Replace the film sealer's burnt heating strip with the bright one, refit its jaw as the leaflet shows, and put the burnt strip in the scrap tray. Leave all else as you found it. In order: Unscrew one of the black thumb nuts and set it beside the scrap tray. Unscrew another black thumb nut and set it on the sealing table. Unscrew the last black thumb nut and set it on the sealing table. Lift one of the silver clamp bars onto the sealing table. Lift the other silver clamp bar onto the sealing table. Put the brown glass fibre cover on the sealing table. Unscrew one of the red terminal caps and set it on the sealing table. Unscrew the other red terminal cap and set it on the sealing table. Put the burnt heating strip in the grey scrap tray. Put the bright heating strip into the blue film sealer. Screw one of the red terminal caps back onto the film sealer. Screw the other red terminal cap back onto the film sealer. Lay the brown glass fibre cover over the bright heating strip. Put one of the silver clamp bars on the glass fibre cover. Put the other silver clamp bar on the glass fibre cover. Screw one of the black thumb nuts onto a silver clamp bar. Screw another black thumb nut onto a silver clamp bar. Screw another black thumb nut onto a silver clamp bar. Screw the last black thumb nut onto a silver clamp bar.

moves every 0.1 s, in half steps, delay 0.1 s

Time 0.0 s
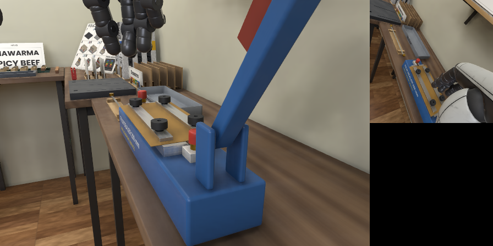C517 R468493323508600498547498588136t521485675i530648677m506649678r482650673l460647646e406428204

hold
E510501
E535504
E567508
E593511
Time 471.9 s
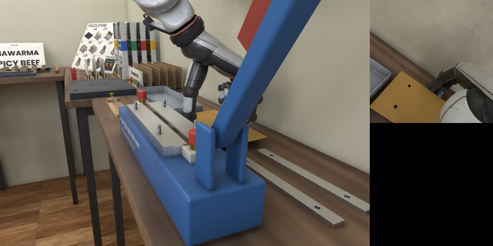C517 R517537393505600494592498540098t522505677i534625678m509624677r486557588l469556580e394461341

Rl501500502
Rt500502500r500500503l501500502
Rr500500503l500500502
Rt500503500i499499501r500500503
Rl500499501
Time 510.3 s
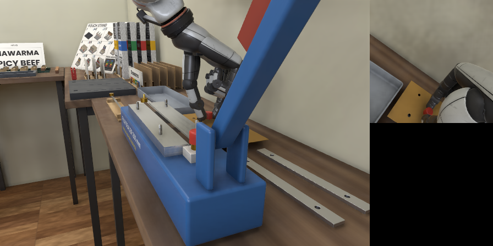C517 R512533401505600494592498539001t522551676i522584678m510564590r485560580l468559572e392461341

R498498498
R498498498
hold
Rt503512497r500501499
hold
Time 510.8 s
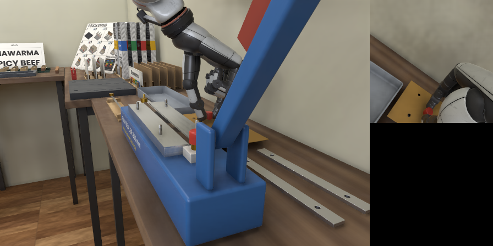C517 R512533401504600494592498539002t522551676i522584677m510564590r485560580l468559572e392461341

hold
Rt501509497i501492497
Rt500503499i500497499
Rt500499500i500501500
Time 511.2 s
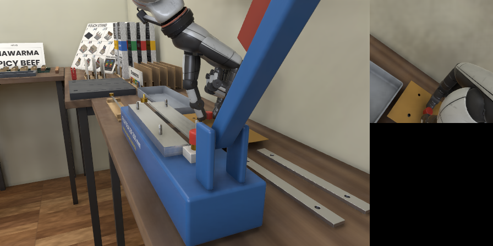C517 R512533401504600494592498539002t523551676i522584677m510564590r486561579l468559572e392461342

Rt500499500
Rt500498500i500501500
Rt500498500i500502500
Rt500494500i499505500m500500502r500499502l500499501
Rt500491500i499508500m500497505r500498506l501498505
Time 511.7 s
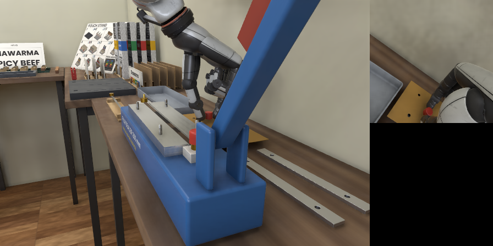C517 R512533401504600494592498539005t522548677i522586678m510564589r486561579l468559572e392461342

Rt499491500i499507500m500496508r500498505l502496506
Rt499496500i499506500m499501507r500498509l501498507
Rt499500500m499500505l501499504
Rt500502500m499501508r500499507l501500506
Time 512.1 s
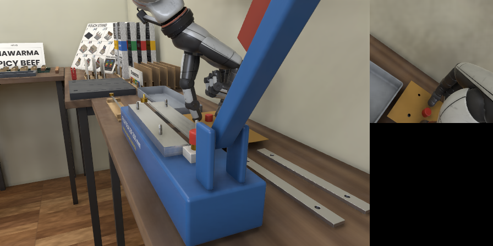C517 R512533401504600494592498539017t522539677i521595678m509561597r486558586l469555578e392461342

Rt500506499i501495500m500500506r500500503l501500504
Rt501511498i502490499m500501499r500501498l500501499
Rt501512497i502487497m500500495r500500496l501501496
Ri501491498r500500496
